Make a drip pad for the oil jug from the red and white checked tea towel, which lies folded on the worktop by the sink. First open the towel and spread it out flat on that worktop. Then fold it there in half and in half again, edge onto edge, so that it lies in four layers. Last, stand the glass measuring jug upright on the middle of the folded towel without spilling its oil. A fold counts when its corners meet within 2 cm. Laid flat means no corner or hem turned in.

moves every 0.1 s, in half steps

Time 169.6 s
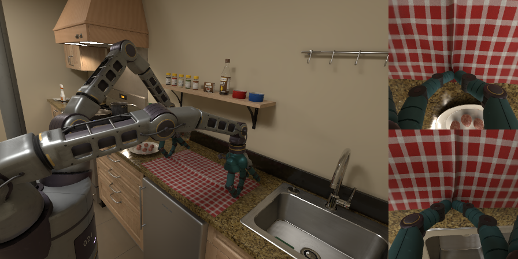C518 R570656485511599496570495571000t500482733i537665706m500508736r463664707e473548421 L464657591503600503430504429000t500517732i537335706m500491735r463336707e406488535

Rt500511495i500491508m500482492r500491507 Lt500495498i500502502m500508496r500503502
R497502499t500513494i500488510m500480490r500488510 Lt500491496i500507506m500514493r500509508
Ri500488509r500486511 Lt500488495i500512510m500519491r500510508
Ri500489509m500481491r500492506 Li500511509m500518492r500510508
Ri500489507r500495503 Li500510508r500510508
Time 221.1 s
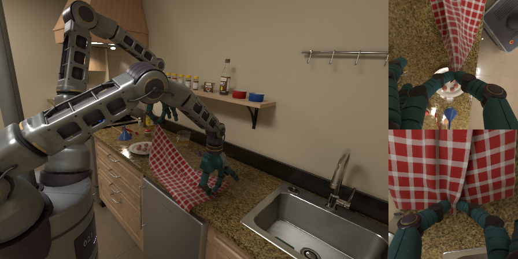C518 R537656486506600505575492566012t500479732i537665706m500520734r463664707e464513412 L447589573503600503430505429000t500517732i537376732m500492735r463376732e374458494

Rt500505500m500496500
Rt500505500m500496500
Rt500505500m500495500
Rt500506500m500494500
Rt500505500m500495500
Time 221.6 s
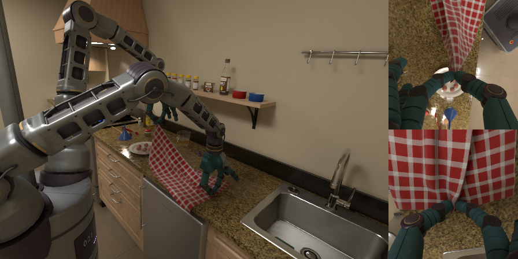C518 R537656486506600505575492566002t500485732i537665706m500515735r463664707e464513412 L447589573503600503430505429000t500517732i537376732m500492735r463376732e374458494

Rt500506500m500494500
Rt500502499m500493499
Rt500505498i500498501m500492497r500499501
Rt500510496i500493506m500485494r500492507
Rt500515494i500490508m500480491r500490508
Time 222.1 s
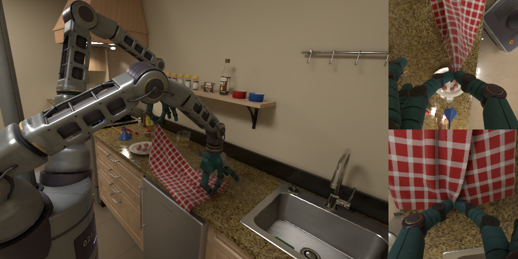C518 R537656486506600505575492566001t500485733i537662708m500514736r463662708e464513412 L447589573503600503430505429000t500517732i537376732m500492735r463376732e374458494

Ri500490508r500490508
Ri500490508r500490508
Ri500490507r500490507
Ri500489507r500489507
Ri500489507r500489507
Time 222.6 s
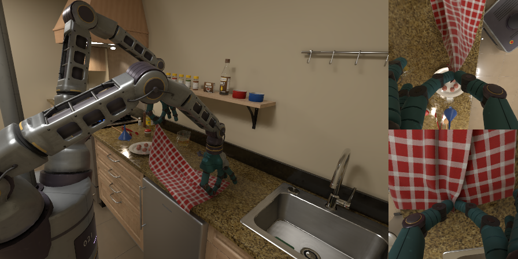C518 R537656486506600505575492566000t500486733i537646720m500514736r463645721e464513412 L447589573503600503430505429000t500517732i537376732m500492735r463376732e374458494

R499500496i500489507r500489506
Ri500489506r500489506
Ri500489506r500489506
Ri500490505r500489505
Ri500492504r500492504
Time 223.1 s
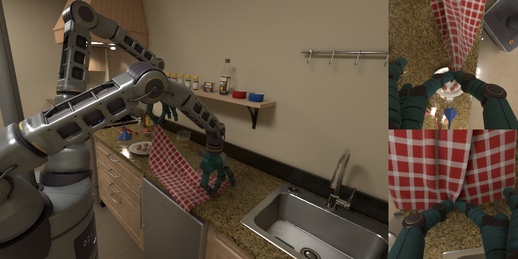C518 R537656486506600505575492566000t500486733i537630730m500514736r463629730e464513411 L447589573503600503430505429000t500517732i537376732m500492735r463376732e374458494

hold
R497500499i500497501
hold
hold
hold
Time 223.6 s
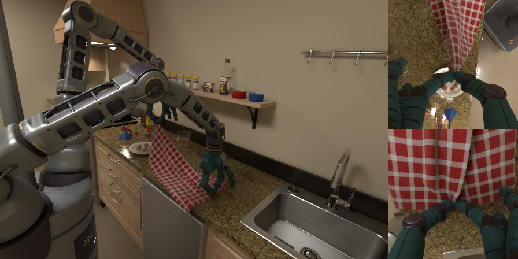C518 R537656486506600505575492566000t500486733i537624732m500514736r463625732e464514412 L447589573503600503430505429000t500517732i537376732m500492735r463376732e374458494

hold
R502472493
R507444489
R513422483
R515422477499498498500
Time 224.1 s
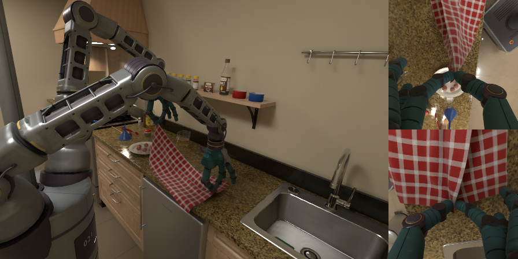C518 R538648485506600506575492566000t500486733i537624732m500514736r463624732e463509409 L447589573503600503430505429000t500517732i537376732m500492735r463376732e374458494

R518426474501496497500
R518426474
R516428475500496500500
R515426477500496500500
R516426479
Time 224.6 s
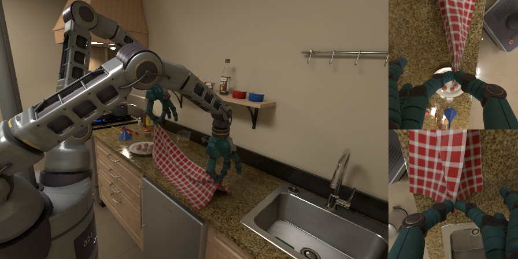C518 R543630479508599507572489568000t500486733i537624732m500514736r463624732e461501401 L447589573503600503430505429000t500517732i537376732m500492735r463376732e374458494

R514424480500498500500
R512424481
R508424482
R508424482500498500500
R509424484
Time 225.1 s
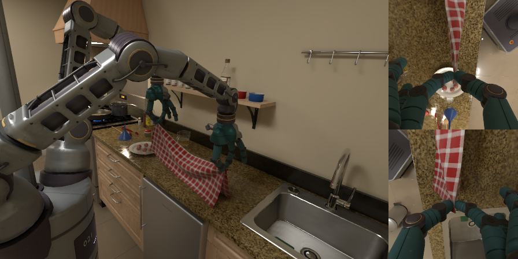C518 R546612474508599508571489569000t500486733i537624732m500514736r463624732e459495396 L447589573503600503430505429000t500517732i537376732m500492735r463376732e374458494

R511424483
R511424483500500500500
R509432484500498500500
R508440486
R507450489
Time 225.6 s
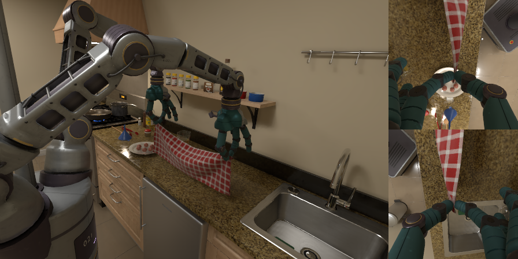C518 R549595471508599509570488570000t500486733i537624732m500514736r463624732e457491392 L447589573503600503430505429000t500517732i537376732m500492735r463376732e374458494

R503458490
R499476492
R499488496499500498500
hold
hold
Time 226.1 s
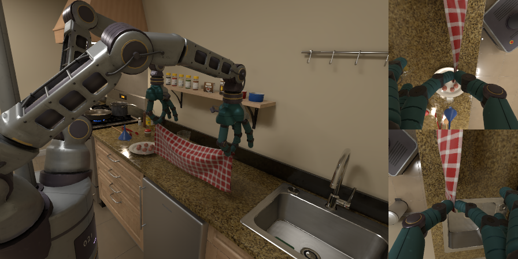C518 R550589470509599508570488570000t500486733i537624732m500514736r463624732e456490392 L447589573503600503430505429000t500517732i537376732m500492735r463376732e374458494

hold
hold
hold
hold
hold
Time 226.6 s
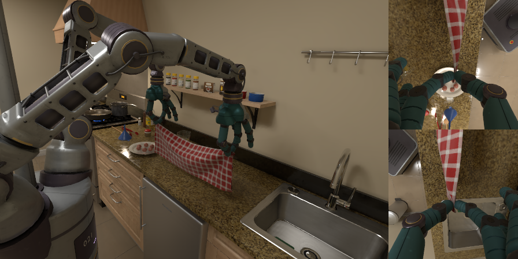C518 R550590470509599508570488570000t500486733i537624732m500514736r463624732e456490392 L447589573503600503430505429000t500517732i537376732m500492735r463376732e374458494

hold
hold
hold
hold
R475498473 L474498475
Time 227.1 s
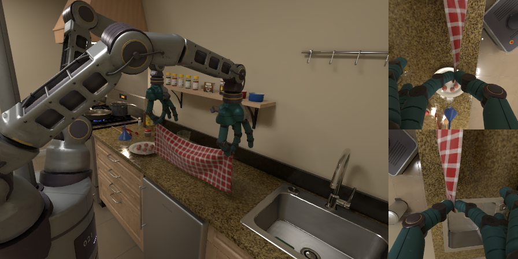C518 R550590470509599508570488570000t500486733i537624732m500514736r463624732e456490392 L447589573503600503430505429000t500517732i537376732m500492735r463376732e374458494

R452498450 L450500450
R435496432 L433498433
R435490432 L433494433
R438496435 L437498438e469488445
R442500440 L442504440
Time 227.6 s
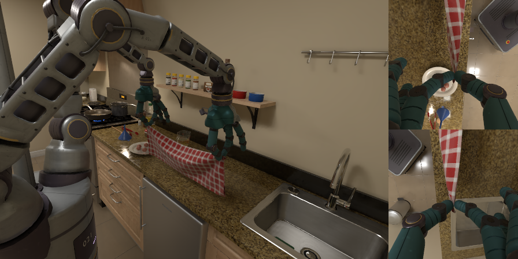C518 R536590456511599509570486570000t500486733i537624732m500514736r463624732e446477378 L433589559504600505430506429000t500517732i537376732m500492735r463376732e363454480

R442502440 L442504440
R440500437 L439502439
R440502435500498504500 L435502439
R441508439 L437510440498502501500
R454530451 L452532451
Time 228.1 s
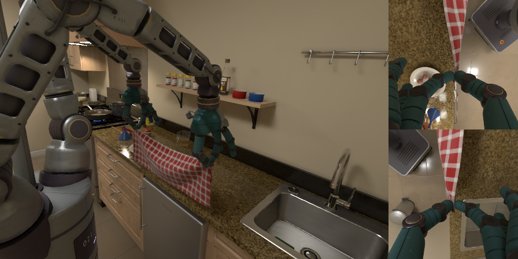C518 R522592441510599510569486571000t500486733i537624732m500514736r463624732e435467364 L419592544505600505430507429000t500517732i537376732m500492735r463376732e353453463

R469554467499500503500 L467556467
R484574485 L484574485499500503500
R495580498500500500500 L494580496
R505578507 L507576506502500499500
R516570513503500497500 L514570516503500497500
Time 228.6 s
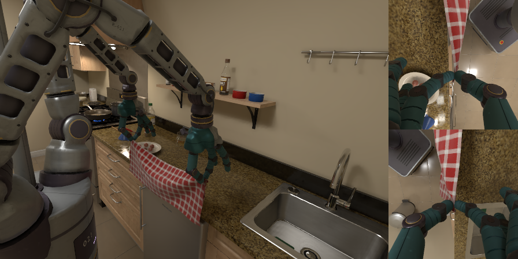C518 R519610438510599510570486571000t500486733i537624732m500514736r463624732e438469365 L415610541504600504429506429000t500517732i537376732m500492735r463376732e357453470

R529556528507500495500 L530554529507500495500
R540544541510500492500 L543542542508500493500
R548534550509500490500 L552532549508500493500
R550530554509500490500 L551530552508500493500
R550530554509500490500 L551530552510500492500
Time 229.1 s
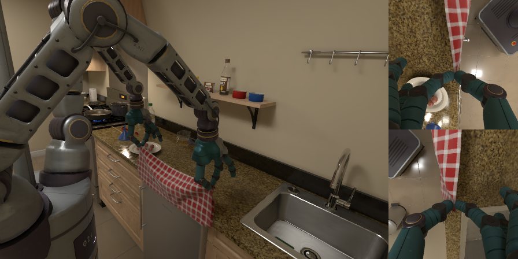C518 R529623449514598515569480570000t500486733i537624732m500514736r463624732e448477373 L426623552508599508430511430000t500517732i537376732m500492735r463376732e368456487

R550532550511500490500 L551532552510500492500
R550536548509500490500 L550536548508500493500
R547540547507500491500 L548540549508500493500
R548544549507500491500 L546542549508500493500
R547544547507500491500 L546542549508500493500
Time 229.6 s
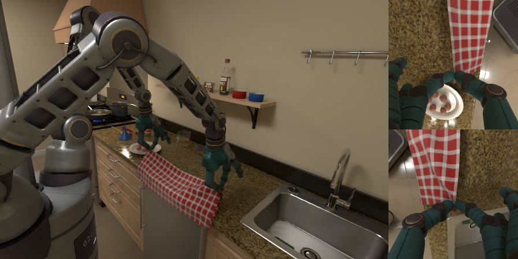C518 R542633462519596519568473569000t500486733i537624732m500514736r463624732e457488382 L438633565512599512431517430000t500517732i537376732m500492735r463376732e379461503

R547542547507500491500 L547542547508500493500
R547542547508500493500 L547542547508500493500
R547542547508500493500 L546542549508500493500
R549540546507502491500 L546540549508500493500
R548536549507502491500 L546534551510500492500
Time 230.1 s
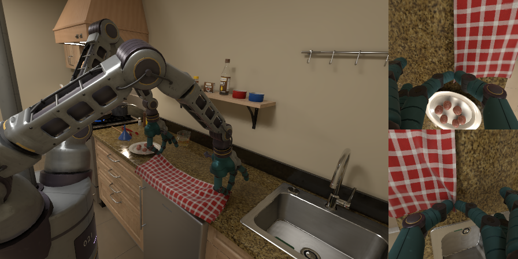C518 R555646474523595523567468567000t500486733i537624732m500514736r463624732e466501391 L451646577516597516431522431000t500517732i537376732m500492735r463376732e391470517

R547530547507500491500 L546530549510500492500
R546522543 L540524545508500493500
R541516536506500493500 L536518540506500493500
R535512532 L530510536506500493500
R526510525506500493500 L525508527
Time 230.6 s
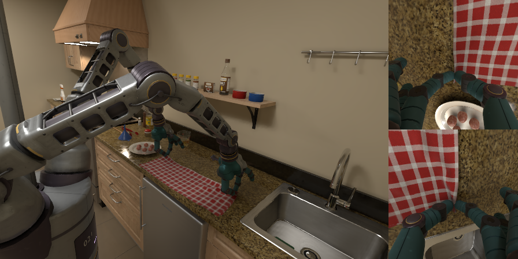C518 R566653484525593526566464566000t500486733i537624732m500515736r463624732e472514398 L461653588520596520432528432000t500517732i537376732m500492735r463376732e398477526

R516502513 L514502516505500496500
hold
R499492498
hold
hold
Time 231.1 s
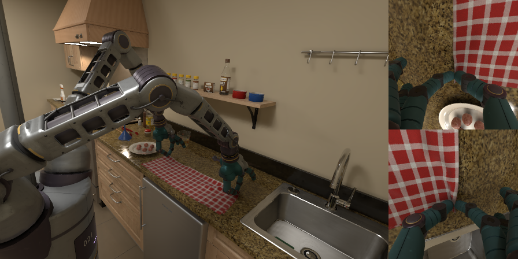C518 R568653487527592528565461565000t500486733i537624732m500515736r463624732e473516398 L463653591521595522433531432000t500517732i537376732m500492735r463376732e400478527

hold
hold
L499496498
hold
hold
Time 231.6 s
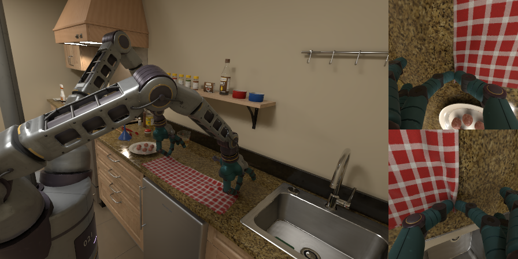C518 R568653487528592528565461565000t500486733i537624732m500515736r463624732e473516398 L464654591521595522433531432000t500517732i537376732m500492735r463376732e400479527

hold
R500496500t500510495i500504498m500483492r500504498 L500496500t500492496i500496498m500513493r500496498
R501494502t500496498i500518491m500499496r500519490 L501496502t500505499i500481490m500496498r500481490
R503494501t500479499i500528484m500517498r500531481 L501496502t500519500i500472484m500477500r500473484
R503494501t500476499i500528482m500523499r500528482 L501494502t500523501i500476486m500471501r500468479
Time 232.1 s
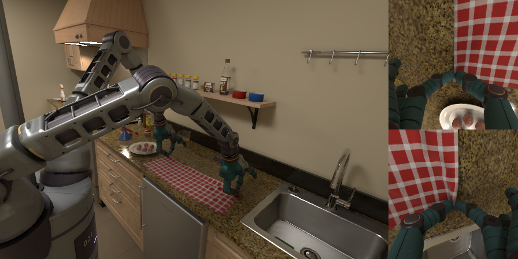C518 R569653487528592528565461565006t500482732i537640724m500516733r463641723e473516398 L464654591521595522433531432005t500521731i537359724m500487733r463360724e400479527

R503494501t500476500i500521485m500523501r500520485 Lt500520501i500479485r500476483
R501494504t500487500i500515488m500512501r500512490 L503494501i500485488m500487500r500487490
R501494504m500504500r500508494 Lt500504500r500495496
R501496502 L503494501
R501498502 L501494502r500499499
